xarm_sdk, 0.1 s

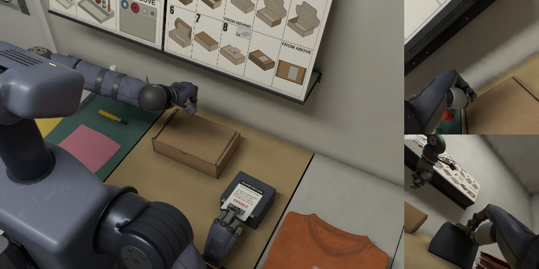R 383 -226 80, 97 -6 -22, 22 -1 98, 0, tips 15 41 124, 23 53 125, 6 53 125, -10 43 56, -22 42 51. L 601 28 156, 24 -6 -97, -97 -1 -24, 0, tips 7 -45 123, 18 -46 124, 6 -43 74, -10 -41 66, -21 -39 59. Base. Camera -190 -482 1135, 56 34 -76, 50 -87 -2
right.set_servo_cartesian([382.9, -226.3, 79.9, 102.7, 0.1, 86.6])
right.set_gripper_position(0)
right.move_thumb(14.7, 40.8, 123.5)
right.move_index(23.1, 52.7, 125.2)
right.move_middle(6.3, 52.7, 125.1)
right.move_ring(-9.8, 43.1, 55.6)
right.move_little(-21.9, 42.2, 50.9)
left.set_servo_cartesian([601.0, 28.0, 155.6, -166.3, -3.6, -90.6])
left.set_gripper_position(0)
left.move_thumb(7.4, -45.5, 122.8)
left.move_index(17.6, -46.0, 124.0)
left.move_middle(6.4, -43.4, 74.1)
left.move_ring(-9.6, -40.5, 66.1)
left.move_little(-21.2, -39.2, 59.1)
base.move(0.0, 0.0, 0.0)

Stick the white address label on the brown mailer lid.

right.set_servo_cartesian([383.0, -226.3, 85.5, 103.2, 0.4, 86.6])
right.move_thumb(13.9, 48.4, 120.7)
right.move_index(22.7, 49.1, 123.7)
right.move_middle(5.9, 47.6, 122.5)
right.move_ring(-9.9, 43.4, 55.5)
right.move_little(-21.6, 42.2, 50.9)
left.set_servo_cartesian([600.9, 27.8, 155.7, -166.3, -3.5, -90.6])
left.move_thumb(14.7, -42.4, 124.5)
left.move_index(16.8, -50.3, 125.3)
left.move_middle(6.4, -43.4, 73.5)
left.move_ring(-9.6, -40.6, 65.8)
left.move_little(-21.1, -39.3, 58.9)
